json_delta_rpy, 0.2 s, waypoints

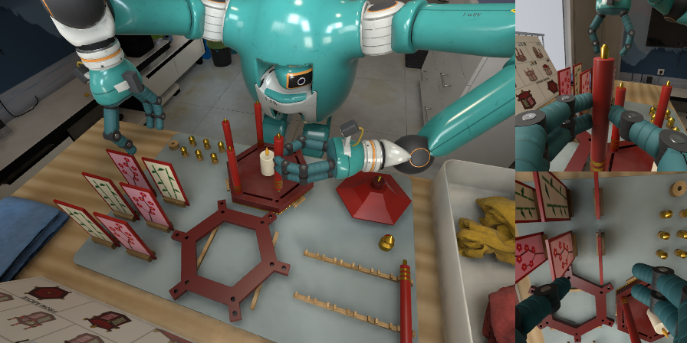R 552 -177 1020, 0 0 -100, -100 0 0, 60, tips 0 -39 145, 12 38 147, -12 38 147. L 502 93 976, 27 -96 -5, -96 -27 0, 11, tips 0 15 144, 12 -14 146, -12 -14 146. Base. Camera 848 190 1340, -62 -27 -74, -33 94 -7

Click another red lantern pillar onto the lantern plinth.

{"right": {"position": {"x": 0.5, "y": -0.8, "z": -1.0}, "rotation": {"roll": 0.0, "pitch": 0.0, "yaw": -0.5}, "thumb": {"thumb_x": 0.0, "thumb_y": -0.2, "thumb_z": 0.0}, "index": {"index_x": 0.0, "index_y": -0.1, "index_z": 0.1}, "middle": {"middle_x": 0.0, "middle_y": -0.1, "middle_z": 0.1}}, "left": {"position": {"x": -3.1, "y": -6.4, "z": -15.0}, "rotation": {"roll": 0.0, "pitch": 0.0, "yaw": -5.8}, "grip": 0.00, "thumb": {"thumb_x": 0.0, "thumb_y": -24.3, "thumb_z": -12.9}, "index": {"index_x": 0.0, "index_y": 20.2, "index_z": -9.4}, "middle": {"middle_x": 0.0, "middle_y": 20.3, "middle_z": -9.4}}, "base": {"forward": 0.1, "left": 0.5, "turn_left": 0.0}}
